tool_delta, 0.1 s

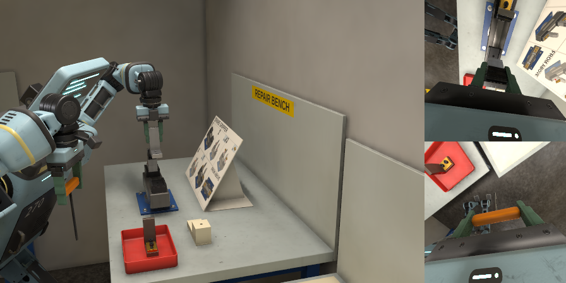R -357 404 983, 0 100 1, -9 1 -100, 89. L -218 415 1492, 1 100 0, 97 -1 26, 36. Base. Camera 1546, -1 28 96, 100 2 0

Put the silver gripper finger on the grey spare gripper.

R500500500500500500490 L500500533500500500464
